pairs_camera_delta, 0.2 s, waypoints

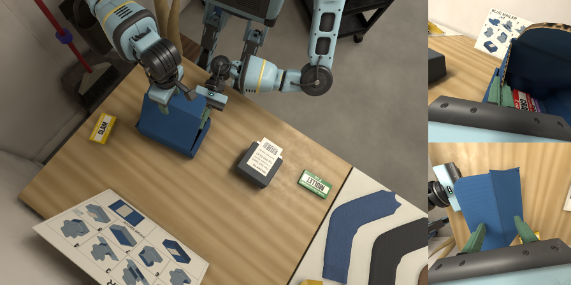R -131 -125 819, -5 31 95, -40 86 -31, 62. L -48 -58 919, -35 93 -7, -94 -35 -3, 2. Base. Camera 1766, 4 -28 -96

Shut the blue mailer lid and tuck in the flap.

R: position x=+1 y=+0 z=+16 rotation rx=+0.7 ry=+0.3 rz=+0.0 grip=+1 | L: position x=+0 y=+2 z=-2 rotation rx=+0.3 ry=+0.0 rz=-0.5 grip=+1
